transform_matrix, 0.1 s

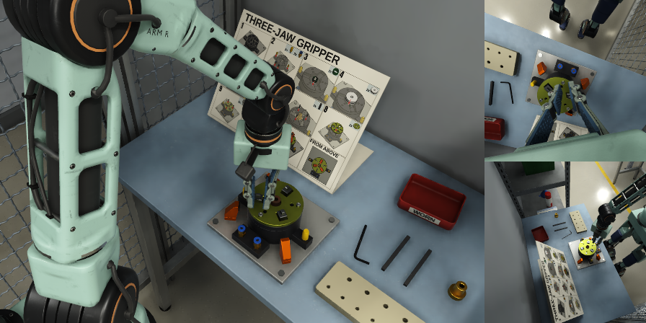R 412 34 142, 0 1 -100, -58 82 1, 18. Base. Camera -28 -317 867, 50 45 -74, 67 -74 1
matrix: -0.817 -0.577 -0.001 0.412 -0.577 0.817 0.008 0.034 -0.004 0.007 -1.000 0.142; gripper: 0.018
base: 0.000 0.000 0.000

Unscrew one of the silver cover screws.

matrix: -0.881 -0.473 -0.001 0.412 -0.473 0.881 -0.004 0.029 0.003 -0.003 -1.000 0.131
